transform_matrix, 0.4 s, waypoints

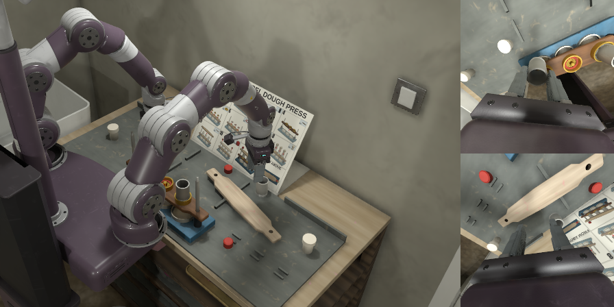R 508 -216 170, 0 0 -100, 59 81 0, 49. L 391 83 201, 1 0 -100, -64 -77 -1, 40. Base. Camera -467 -836 1226, 61 45 -65, 62 -78 4
right matrix: -0.808 0.590 -0.004 0.508 0.590 0.808 0.005 -0.216 0.006 0.001 -1.000 0.170; gripper: 0.049
left matrix: 0.767 -0.642 0.006 0.391 -0.642 -0.767 0.003 0.083 0.003 -0.006 -1.000 0.201; gripper: 0.040
base: 0.000 0.000 0.000

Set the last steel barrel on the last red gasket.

right matrix: -0.944 0.329 -0.002 0.532 0.329 0.944 0.004 -0.215 0.003 0.003 -1.000 0.157
left matrix: 0.816 -0.578 -0.004 0.355 -0.578 -0.816 0.001 0.080 -0.004 0.001 -1.000 0.195; gripper: 0.036
